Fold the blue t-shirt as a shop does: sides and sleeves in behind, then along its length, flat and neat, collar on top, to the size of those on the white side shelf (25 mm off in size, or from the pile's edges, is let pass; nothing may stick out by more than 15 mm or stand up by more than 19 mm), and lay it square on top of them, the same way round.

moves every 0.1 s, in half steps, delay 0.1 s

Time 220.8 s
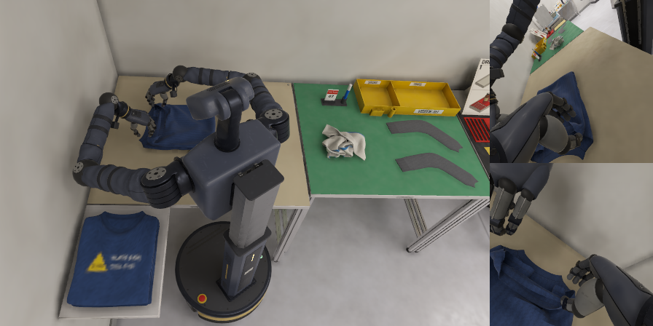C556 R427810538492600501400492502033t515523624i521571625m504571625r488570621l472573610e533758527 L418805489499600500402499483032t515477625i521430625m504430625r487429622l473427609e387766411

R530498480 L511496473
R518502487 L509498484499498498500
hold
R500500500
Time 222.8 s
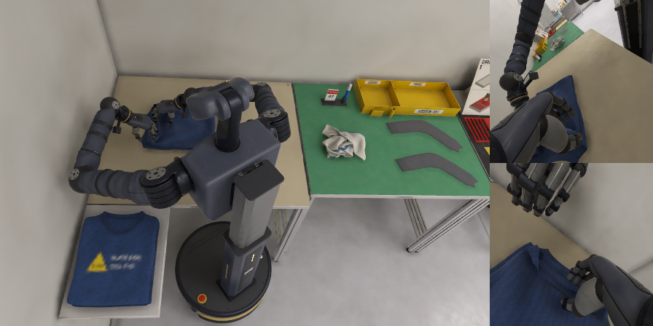C556 R431825525479598500402479500033t515523624i521571625m504571625r488570621l472573610e543769525 L421804484500600500402500480032t515477625i521430625m504430625r487429622l473427609e385767406

R476498500e476496500
R476498500e476498497
R477500499
R477500499
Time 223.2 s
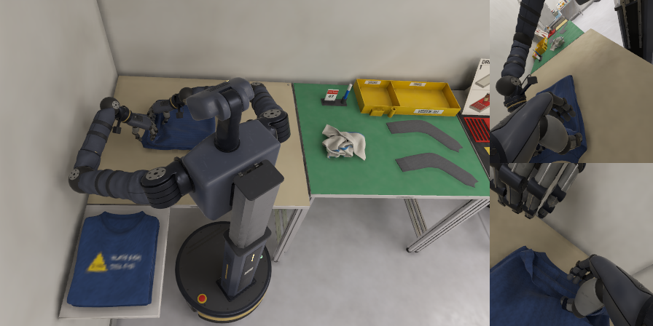C556 R425825525479598500402479500033t515523624i521571625m504571625r488570621l472573610e537768524 L421804484500600500402500480032t515477625i521430625m504430625r487429622l473427609e385767406

R474502498
R476500500t500501500
R477500499
R476500500
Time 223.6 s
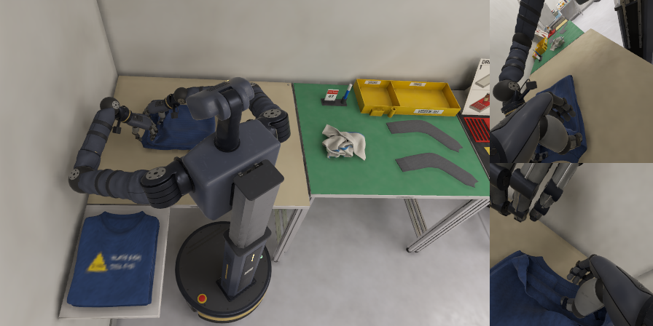C556 R421825525480598500402480500033t515523624i521571625m504571625r488570621l472573610e533769523 L421805484500600500402500480032t515477625i521430625m504430625r487429622l473427609e385767406

R476500500
R476500500
R476500500
R477500499
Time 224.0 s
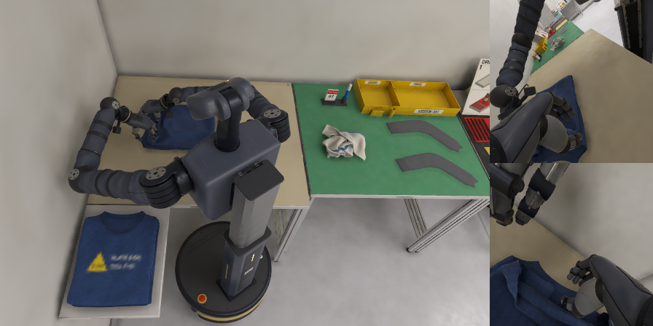C556 R415825525480598500402480500032t515524624i521571625m504571625r488570621l472573610e527769522 L421804484500600500402500480032t515477625i521430625m504430625r487429622l473427609e385767406

R477500499
R478494500
R483486504
R494474509501500497500
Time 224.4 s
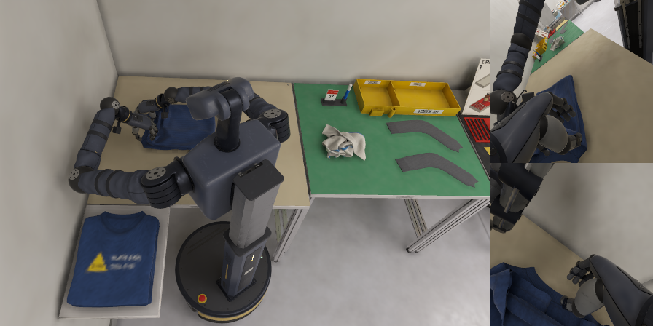C556 R410825525480598500402480500032t515524624i521571625m504571625r488570621l472573610e522769520 L421804484500600500402500480032t515477625i521430625m504430625r487429622l473427609e385767406

R507460514500500493500
R526448521499500488500
R549446529500500486500e534456528
R565452531501500487500e548458530
